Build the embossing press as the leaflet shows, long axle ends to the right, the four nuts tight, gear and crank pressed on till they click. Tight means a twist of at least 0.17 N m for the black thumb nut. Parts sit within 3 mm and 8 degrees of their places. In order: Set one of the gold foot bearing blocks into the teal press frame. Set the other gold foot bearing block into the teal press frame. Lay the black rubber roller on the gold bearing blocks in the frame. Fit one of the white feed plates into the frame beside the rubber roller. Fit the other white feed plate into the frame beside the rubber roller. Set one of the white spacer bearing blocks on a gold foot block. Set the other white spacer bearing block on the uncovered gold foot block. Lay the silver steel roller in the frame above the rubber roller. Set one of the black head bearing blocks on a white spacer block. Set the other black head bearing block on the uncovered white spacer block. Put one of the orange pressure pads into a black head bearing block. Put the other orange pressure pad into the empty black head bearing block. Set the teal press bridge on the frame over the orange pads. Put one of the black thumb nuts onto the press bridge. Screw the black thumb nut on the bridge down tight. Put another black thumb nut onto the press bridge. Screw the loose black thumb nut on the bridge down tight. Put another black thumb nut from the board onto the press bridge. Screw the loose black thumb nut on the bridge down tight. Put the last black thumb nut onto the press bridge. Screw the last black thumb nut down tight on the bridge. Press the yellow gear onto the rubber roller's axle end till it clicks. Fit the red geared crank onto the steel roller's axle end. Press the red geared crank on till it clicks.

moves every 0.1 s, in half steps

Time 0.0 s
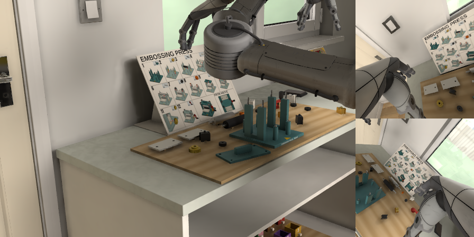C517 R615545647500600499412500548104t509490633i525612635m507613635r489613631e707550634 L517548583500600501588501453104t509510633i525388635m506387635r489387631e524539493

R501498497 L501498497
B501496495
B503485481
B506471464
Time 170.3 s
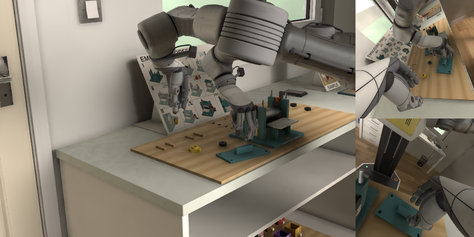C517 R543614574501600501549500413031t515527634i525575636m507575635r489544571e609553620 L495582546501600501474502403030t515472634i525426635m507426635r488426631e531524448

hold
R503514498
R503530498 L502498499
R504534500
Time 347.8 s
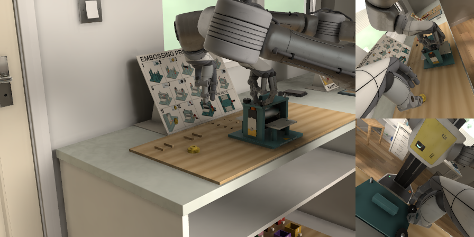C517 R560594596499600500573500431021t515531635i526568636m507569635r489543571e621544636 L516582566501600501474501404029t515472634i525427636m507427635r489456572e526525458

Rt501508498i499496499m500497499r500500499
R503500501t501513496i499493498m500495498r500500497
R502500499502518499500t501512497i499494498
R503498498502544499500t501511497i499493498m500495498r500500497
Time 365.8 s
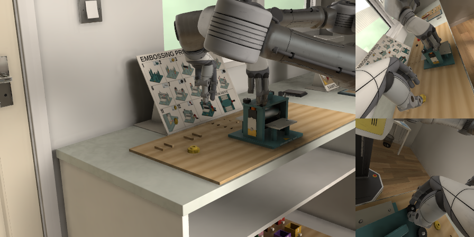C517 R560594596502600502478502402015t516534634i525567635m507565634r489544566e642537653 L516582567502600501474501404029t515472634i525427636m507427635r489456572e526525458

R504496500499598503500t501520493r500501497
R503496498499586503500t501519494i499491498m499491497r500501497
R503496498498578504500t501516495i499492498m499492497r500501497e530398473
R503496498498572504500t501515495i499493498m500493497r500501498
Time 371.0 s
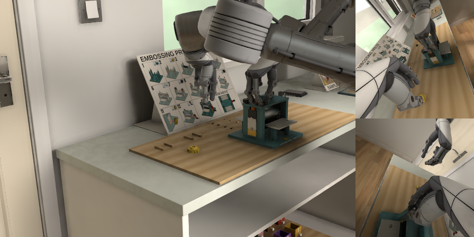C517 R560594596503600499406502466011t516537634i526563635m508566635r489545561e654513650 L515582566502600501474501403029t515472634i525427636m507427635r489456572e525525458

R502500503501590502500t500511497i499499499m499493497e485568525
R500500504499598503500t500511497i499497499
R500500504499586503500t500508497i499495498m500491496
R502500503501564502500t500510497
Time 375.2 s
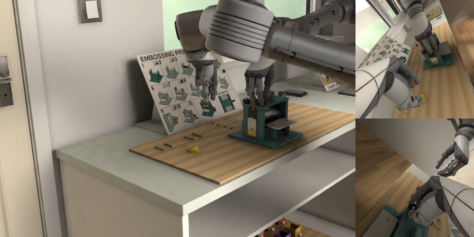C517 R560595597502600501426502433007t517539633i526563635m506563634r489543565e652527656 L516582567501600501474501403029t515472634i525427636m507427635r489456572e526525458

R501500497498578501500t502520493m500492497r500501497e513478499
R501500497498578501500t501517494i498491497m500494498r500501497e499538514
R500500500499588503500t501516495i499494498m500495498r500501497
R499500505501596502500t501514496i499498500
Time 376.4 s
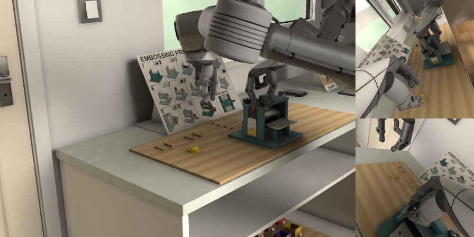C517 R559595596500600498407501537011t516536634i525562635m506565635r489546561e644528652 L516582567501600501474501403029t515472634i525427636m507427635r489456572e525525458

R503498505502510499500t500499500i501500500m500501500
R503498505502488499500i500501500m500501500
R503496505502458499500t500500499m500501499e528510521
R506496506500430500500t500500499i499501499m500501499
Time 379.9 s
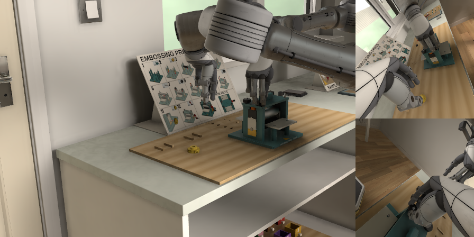C517 R560595596501600502448502414008t517538633i527561634m506563634r489544567e649538657 L516582567502600501474501404029t515472634i525427636m507427635r489456572e526525458

R502498499499588503500t502520493i497492498m500491497r500501497
R499500498499586503500t501517494i497493498m500491497r500501497e520472502
R501500497498586501500t501515495i498493498m500493498r500501497e503514505
R502500499498588501500t501513496i499494498m500494498r500501497
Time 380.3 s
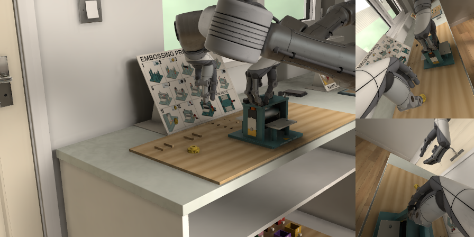C517 R560595596502600500404502471009t516537634i526561634m507564635r489545563e654531658 L516582567502600501474501403029t515472634i525427636m507427635r489456572e525525458

R500500500499594503500t501511497i499497499m500494498
R499500503501590502500t500508498m500494498r500501498
R500500504501576502500t500507498r500501499
R500500504503554501500t500506499i500499500m499494498
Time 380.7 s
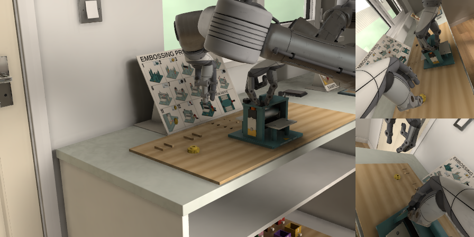C517 R559595596500600499405500531009t516536634i525560634m507562635r489546560e646533655 L516582567502600501474501403029t515472634i525427636m507427635r489456572e525525458

R501498502502526499500t500506498i500499500m500498499r500500501
R503498501t501506499i500499500m500499500
Rt501505499m500499500r500499502
Rt501505499i499500500m500499499r500499503
Rt500503499i500499500m500499499r500500501
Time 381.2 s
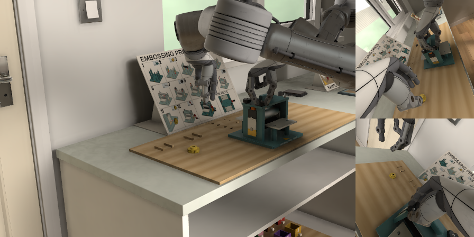C517 R559594596500600500407500538011t516535635i526561635m507563636r489545562e644532653 L516582567501600501474501404029t515472634i525427636m507427635r489456572e525525458

Rt500500499r500501499
Rt500499500i500500499m500501500
Ri500501499
Rt500499500m500501500
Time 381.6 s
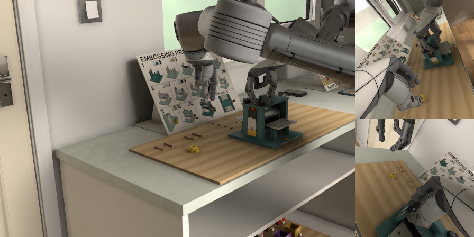C517 R559594596501600500407501538016t515532635i526563635m507565636r489546562e644532653 L516582567502600501474501403029t515472634i525427636m507427635r489456572e526525458

Ri500501500m500501500
Rt500497499i499504500m500505500
Rt499494499i499510500m500510499r500498504
Rt499494499i500511500m500510499r500498507
Rt500498500i499508501m500504500r500498507
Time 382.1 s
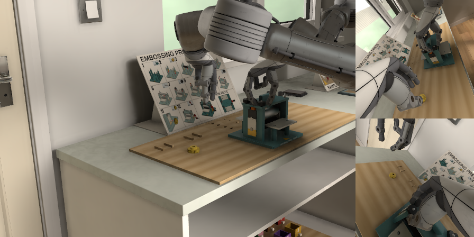C517 R559595597501600500407501538030t515527634i526572635m507574635r489544565e644532653 L516582567502600501474501403029t515472634i525427636m507427635r489456572e526525458

Rt500501500i500501500m500499500r500499505 L506500510t500502500i500497500m500498500
Ri500498500r500499503 L514508531t499505500i500494500m500494500
Ri500498500 L524516558e482496557
Rr500500501 L536520581
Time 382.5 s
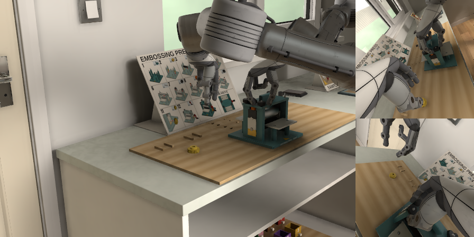C517 R559595596501600500407501538030t515528634i526573635m507573635r489543570e644532653 L518584573502600500474501404037t514476635i525422636m507422635r489456572e523525464

R503490501 L542522596
R503474498 L546524598
R508456502500498500500e513468499 L548524597501498502500e485504601
R515438514500496500500e534458506 L548526597e491504603
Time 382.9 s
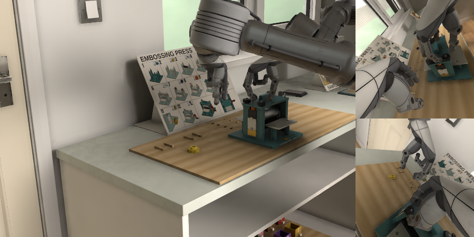C517 R560590597501600500407501537030t515528634i525573635m507573635r489543571e645528652 L527590594502600499474500403040t514477635i525421636m507421635r489456572e519525485

R531442533500490500500 L546526598e496510604
R549466557500484500500 L544530599503498501500e502516606
R562486575500480500500 L543530602e507520607
R564494578500478500500 L547528604e512522609
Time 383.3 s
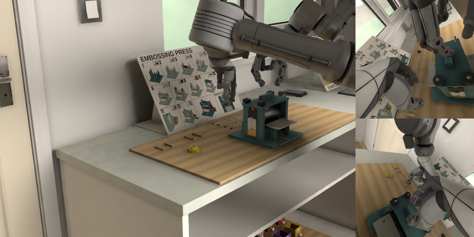C517 R569582608500600500404500527030t515528634i525573635m507573635r489543571e662525659 L536596616502600499475500403040t514477634i525421636m507421635r489456572e520527508

R563494577500476500500 L549526603e520524609
R566498577500476500500 L547528600e527528609
R568502581499478498500 L544530599503498501500e534528605
R566502582497480499500 L543530598
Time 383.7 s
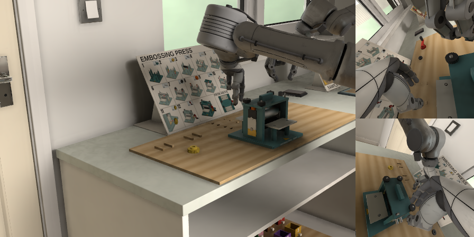C517 R581581623500600500401500511030t515528634i525573635m507573635r489543571e688527665 L545602636502600499475500403040t514477635i525421636m507421635r489456572e525532531

R566502582500478500500 L543530598
R567500579500478500500 L543530598
R564496578500478500500 L542528596
R563498579501478497500 L540528592503498501500e568542592
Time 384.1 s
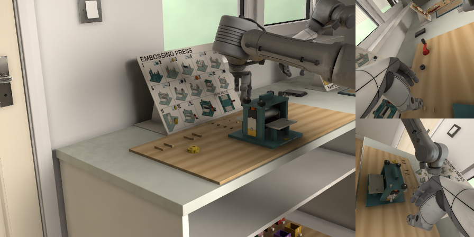C517 R597582643499600499400499493030t515528634i525573635m507573635r489543571e710529664 L556609660502600499476500403040t514477635i525421636m507421635r489456572e536541551

R559498577501478497500 L537526587
R557498566500480500500e547500486 L537520583
R549498552500484500500 L531516570
R536504534502490499500 L520512551
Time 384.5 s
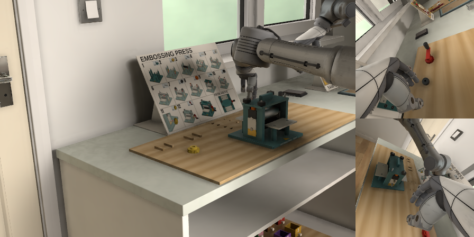C517 R609582657499600499402499479030t515528634i525573635m507573635r489543571e723529660 L563614677502600499476500403040t514477635i525421636m507421635r489456572e552550568

R520506518502494499500 L510506529
R508504507 L502502511
hold
hold
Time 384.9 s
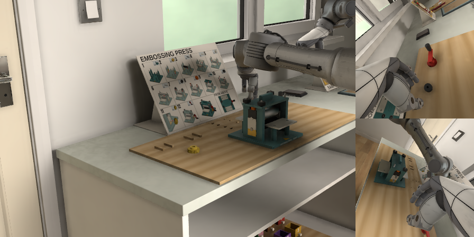C517 R613583661500600500403499475030t515528634i525573635m507573635r489543571e725530660 L565616683502600500476500403040t514477635i525421636m507421635r489456572e558553572

hold
hold
hold
R498498497 L501496495
R497498495
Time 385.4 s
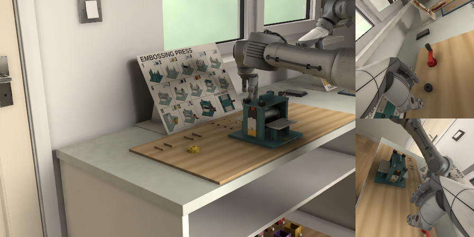C517 R613583662500600500403500476030t515528634i525573635m507573635r489543571e724530660 L565616683502600500476501403040t514477635i525421636m507421635r489456572e557553572

hold
hold
hold
L514510496
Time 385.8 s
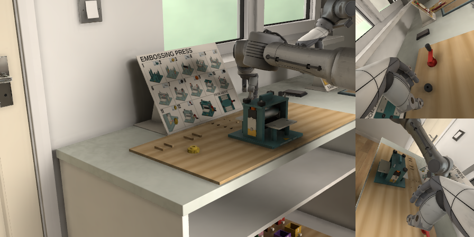C517 R612583661500600500403500475030t515528634i525573635m507573635r489543571e724530660 L565616683502600500477501403040t514477635i525421636m507421635r489456572e557552572

L526522497
L529528497501498502500
L524526498
L515524498
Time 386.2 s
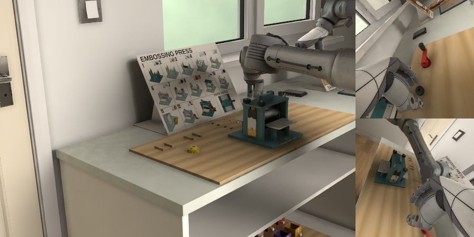C517 R612583661500600500403500476030t515528634i525573635m507573635r489543571e724530660 L570622683501600500477501403040t514477635i525421636m507421635r489456572e558555573

L507520496
L501512495e507506505
L500502496
hold
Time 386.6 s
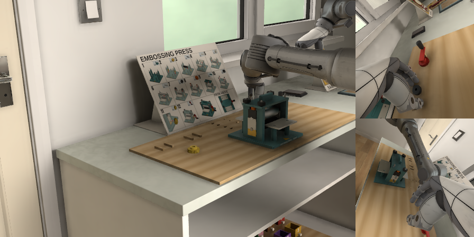C517 R612583661500600500403500476030t515528634i525573635m507573635r489543571e724529660 L571625683501600501477501403040t514477635i525421636m507421635r489456572e559555573

Lt501496500i500503500m500502500
Lt501492500i500506500m500506500
Lt502489500i500509500m500509500
Lt501494500i500506500m500510500
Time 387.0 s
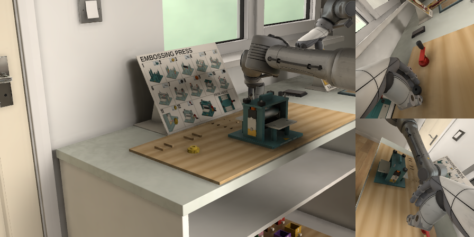C517 R612583661500600500403500476030t515528634i525573635m507573635r489543571e724529660 L571625683501600501477501403024t515468635i525428636m507428636r489456572e559555573

Lt501496500i500506500m500505500
Lt500499500i500503500
Lt501490497i500505498m500504498r500500498
Lt502483495i499507498m499507497r500500497
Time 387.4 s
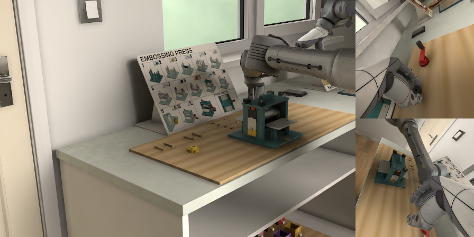C517 R612583661500600500403500476030t515528634i525573635m507573635r489543571e724529660 L571625683501600501477501403018t516466634i526432635m507432635r489456571e559555573

Lt501484495i499507498r500500497
Lt501486496i499508498m500508497r500500497
Lt501486496i499509497m500508497r500500497
Lt501487496r500500497
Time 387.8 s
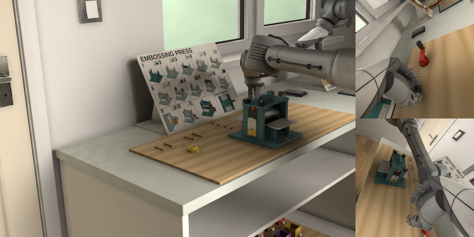C517 R612583661500600500403500476030t515528634i525573635m507573635r489543571e724529660 L571625683501600501477501403016t516465634i526432635m507432635r489456567e559555573

Lt501487496i498508498m500507498r500500497
L501494495t501488496i498507498m500506498r500499497
L502478492502496499500t501488496r500499497
L501458486502492499500t500488497i499507498r500499497
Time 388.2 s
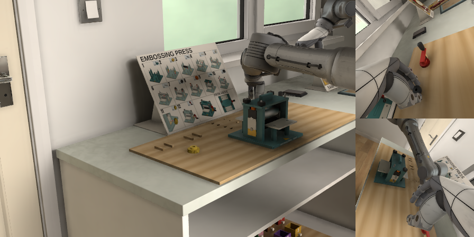C517 R612583661500600500403500476030t515528634i525573635m507573635r489543571e724529660 L571622683501600501479501402017t516465634i525432635m507432635r489455563e558554572

L502442468500480500500t500488497r500499497
L507436449500468500500t501486496
L510436438500464500500t501485495r500499499
L514442436499462498500t501486496
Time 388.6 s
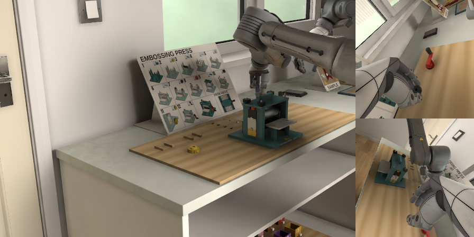C517 R612583661500600500403500476030t515528634i525573635m507573635r489543571e724529660 L573609672500600502502502400017t516465634i526432635m507432635r489454560e551537565

L515446438499462498500t500487496e488432468
L514450436497462499500t500488496
L513452435497462499500t500488497
L513458435497462499500t500488497
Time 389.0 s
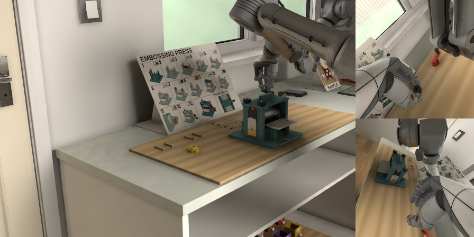C517 R613583661500600500403500476030t515528634i525573635m507573635r489543571e724529660 L576598658501600502531502405017t516465634i526433635m507433635r489454560e548523557

L510462434498462501500t500487496
L510466434498462501500t500487496
L513470432497462499500t500488496e510456482
L514470429497462499500t500488497i499506498m500505498e516454484
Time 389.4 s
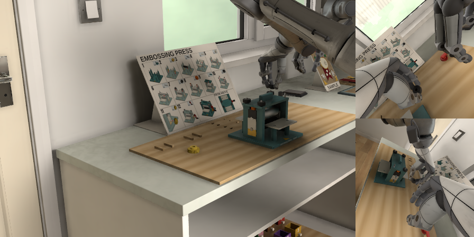C517 R612583661500600500403500475030t515528634i525573635m507573635r489543571e724529660 L578591644500600503557502418017t516465634i526433635m507433635r489454560e547513551

L512472430497462499500t500489497e518458487
L511474431497462499500t500488497
L511474428496462500500t500488496
L513474427497462502500t500488496
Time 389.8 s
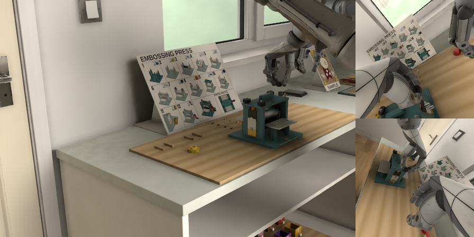C517 R612583661500600500403500476030t515528634i525573635m507573635r489543571e724529660 L581586629500600503578502437017t516465634i526432635m507432635r489454560e550504546

L512476430497462502500t500488496
L511484436496464500500t500487496i499507498m499506497
L509504456497474499500t500486496i499508498m499507497
L505520476497486499500t500485495
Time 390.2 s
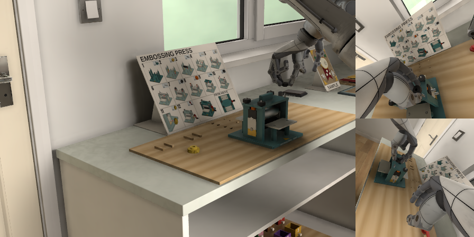C517 R613583661500600500403500476030t515528634i525573635m507573635r489543571e724529660 L583584618499600503589502455016t516465634i526432635m507433635r489454560e553498544

L503518489t500487496i499507498m500505498
Lt500490497i499506498m500504498
Lt499490497
Lt499490497
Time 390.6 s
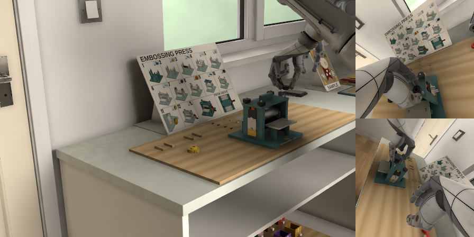C517 R612583661500600500403500476030t515528634i525573635m507573635r489543571e724529660 L584586617500600501590501457017t516465634i526433635m507433635r489454560e553499545

L499500498t500489497
L499506498501500502500t500488496
L499512498504500502500t500488496m500505498
L500512500t500488496e502506508
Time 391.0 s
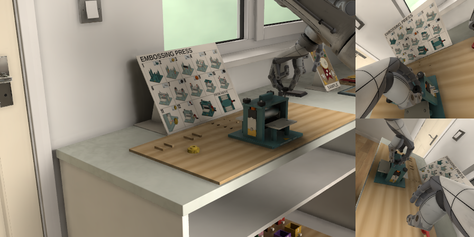C517 R612583661500600500403500476030t515528634i525573635m507573635r489543571e724529660 L583588617499600503590502457017t516465634i526432635m507433635r489454560e553500546

L499510498t500488497i499507498
L501510497t500487496m500506498
L502510499t500486496i498508498
Lt499488497
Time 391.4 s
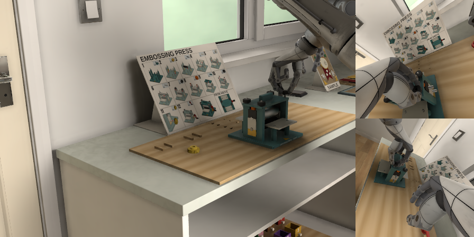C517 R612583661500600500403500476030t515528634i525573635m507573635r489543571e724530660 L583591617498600503590503457012t517462633i525434635m507435634r489454560e553501547

L501500497t501489497i499506498
Lt500490497
Lt500491497i499505498m500502499
Lt500492497
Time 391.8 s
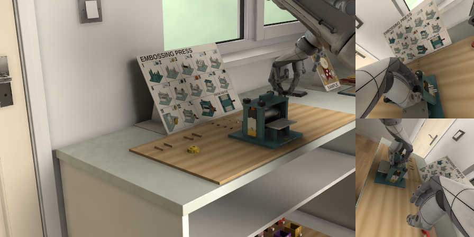C517 R612583661500600500403500476030t515528634i525573635m507573635r489543571e724530660 L583591617498600503590503457015t516464634i526432635m507434634r489454560e553501547

Lt500492498
Lt501491498
L502500499t501489497
Lt501488496
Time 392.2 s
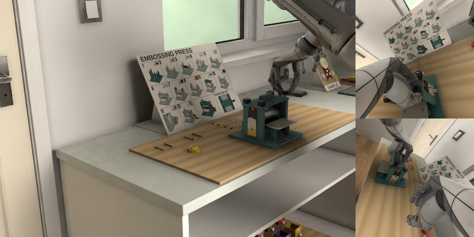C517 R612583661500600500403500476030t515528634i525573635m507573635r489543571e724530660 L583591617498600503590503457016t516465634i525432635m507434634r489454560e553501547

Lt501487496
L499500498t501486496i499508498m500505499
Lt502484495i499510497m499506498
Lt502482494m499507498
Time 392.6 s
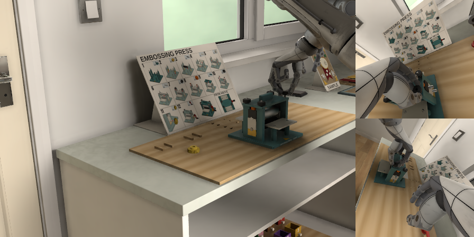C517 R612583661500600500403500476030t515528634i525573635m507573635r489543571e724530660 L583591617498600503590503457015t516464634i526432635m506434634r489454560e553501547

L499504498t502483494m500506498
L501508497499502498500t502483494
L502508499t502484495m500505498
L502506499499514498500t501485495i498509497
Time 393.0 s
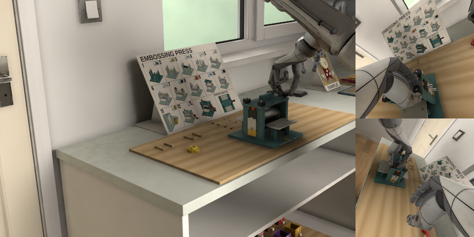C517 R612583661500600500403500476030t515528634i525573635m507573635r489543571e724530660 L583592617499600502589501455015t516464634i526432635m506434635r489454560e553502548

L502502499500540500500t501485495i498508498
L502502499500568500500t501485495e449518456
L500502500500590500500t501484495i499509498
L499502498501602497500t501484495e424536426
